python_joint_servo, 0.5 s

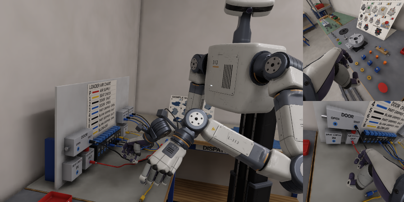R joints -1 8 -31 109 -37 -95 103, 459 -172 129, 34 6 -94, 31 -95 5, 18, tips 17 24 106, 17 70 107, 7 44 74, -10 41 66, -22 39 60. L joints 14 32 -28 120 7 -84 79, 524 197 228, 20 -29 -93, -82 -57 0, 18, tips 17 -24 106, 17 -70 107, 6 -44 74, -10 -40 66, -22 -39 60. Torso joints 937. Base. Camera 804 788 574, -41 -90 -16, -91 41 7
right.servo_j([-0.010, 0.136, -0.548, 1.910, -0.646, -1.661, 1.806])
right.gripper.move(0.018)
right.move_thumb(0.017, 0.024, 0.106)
right.move_index(0.017, 0.070, 0.107)
right.move_middle(0.007, 0.044, 0.074)
right.move_ring(-0.010, 0.041, 0.066)
right.move_little(-0.022, 0.039, 0.060)
left.servo_j([0.241, 0.560, -0.494, 2.096, 0.113, -1.471, 1.374])
left.gripper.move(0.018)
left.move_thumb(0.017, -0.024, 0.106)
left.move_index(0.017, -0.070, 0.107)
left.move_middle(0.006, -0.044, 0.074)
left.move_ring(-0.010, -0.040, 0.066)
left.move_little(-0.022, -0.039, 0.060)
torso.move(0.937)
base.move(0.000, 0.000, 0.000)

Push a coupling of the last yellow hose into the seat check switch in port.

right.servo_j([-0.067, 0.231, -0.794, 1.791, -0.564, -1.282, 1.787])
right.move_thumb(0.017, 0.023, 0.107)
right.move_little(-0.021, 0.039, 0.059)
left.servo_j([0.243, 0.559, -0.495, 2.096, 0.113, -1.472, 1.374])
left.gripper.move(0.019)
left.move_thumb(0.017, -0.023, 0.106)
left.move_ring(-0.010, -0.040, 0.065)
